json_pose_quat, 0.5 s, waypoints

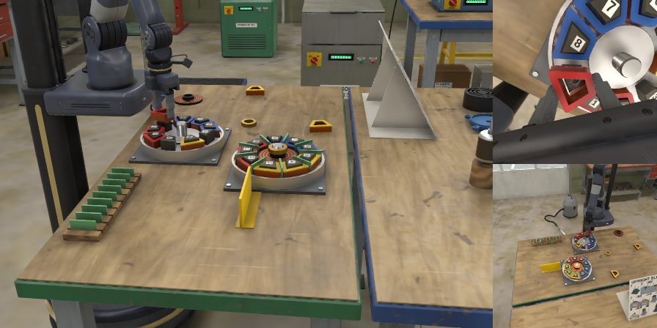R 278 -160 90, 0 0 -100, 77 -64 1, 52. Base. Camera 743 -1641 641, -14 89 -43, 99 14 -3
{"arm": {"position": [0.278, -0.160, 0.090], "rotation": [0.003, 0.906, 0.424, 0.001], "gripper": 0.052}, "base": [0.000, 0.000, 0.000]}

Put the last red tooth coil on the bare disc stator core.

{"arm": {"position": [0.279, -0.159, 0.072], "gripper": 0.044}}
